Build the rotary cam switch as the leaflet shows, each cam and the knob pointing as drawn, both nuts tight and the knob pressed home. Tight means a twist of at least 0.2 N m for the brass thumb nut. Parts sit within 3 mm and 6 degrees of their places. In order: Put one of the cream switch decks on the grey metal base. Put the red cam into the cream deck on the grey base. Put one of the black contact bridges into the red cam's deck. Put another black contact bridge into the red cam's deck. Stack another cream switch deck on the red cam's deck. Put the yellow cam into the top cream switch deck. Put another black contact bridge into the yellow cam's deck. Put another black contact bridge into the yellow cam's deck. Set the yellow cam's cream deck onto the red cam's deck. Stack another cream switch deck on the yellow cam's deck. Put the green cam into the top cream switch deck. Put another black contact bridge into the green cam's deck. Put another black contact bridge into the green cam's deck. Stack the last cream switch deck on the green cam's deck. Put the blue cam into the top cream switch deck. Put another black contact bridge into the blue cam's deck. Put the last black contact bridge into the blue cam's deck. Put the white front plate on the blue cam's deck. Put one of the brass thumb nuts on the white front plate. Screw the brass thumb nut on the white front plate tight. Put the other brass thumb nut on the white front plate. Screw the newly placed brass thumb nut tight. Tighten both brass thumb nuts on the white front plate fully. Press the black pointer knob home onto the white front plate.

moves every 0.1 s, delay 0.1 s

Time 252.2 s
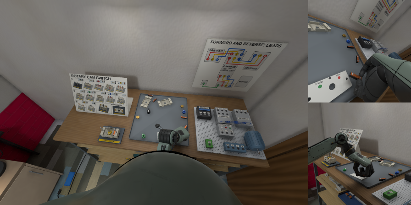C552 R533702332500600501583500556000t523543629i524570631m508553581r486550572e495663229

R469495507500481501500
R469495508500481501500m500500501
R469495509500481501500t500503499i501497499m500499500
R469494509500481501500m500500499r500501499
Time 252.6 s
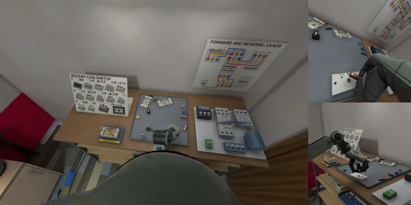C552 R520699336500600500563500578000t523543629i524570631m508553581r486550572e496663226

R469494509501481501500t500504498i500496498m500500498r500501498
R469495509500480501500i500496498m500501497
R469495508500481501500r500500498
R468494509500481502500
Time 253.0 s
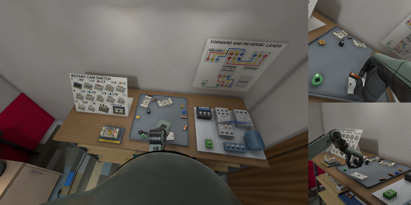C552 R506697340500600500537500593000t523543628i524570631m508553580r486551571e497663227

R468495509500481502500
R469495509500481501500
R469494509500481501500
R469495509500481501500
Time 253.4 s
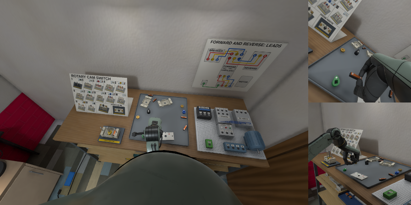C552 R490694344500600500506500600000t523543628i524570631m508553578r486550570e498664233

R469497510500481501500
R467499510500481501500
R466500510501481501500
R466500510501480502500
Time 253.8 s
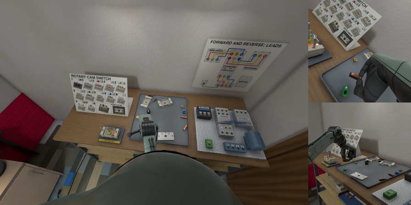C552 R475693348500600499477501597000t523543628i524570631m508553578r486550570e498664240

R467499510500481502500
R467500510500481501500
R466501510500481501500
R466500509500481502500
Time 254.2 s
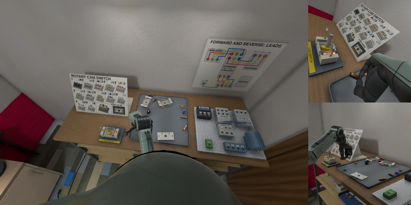C552 R462693352499600500452500588000t523543628i524570631m508553578r486550570e497664248

R466500509500481502500
R466500509501481501500
R466500510501481501500
R466499510500481501500
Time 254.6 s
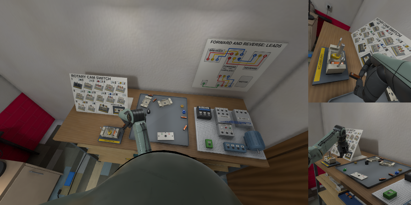C552 R446694356498600500429499570000t523543628i524570631m508553578r486550570e494663258

R467499510500481501500
R467500510500481502500
R469500509500482502500
R473500506500485501500
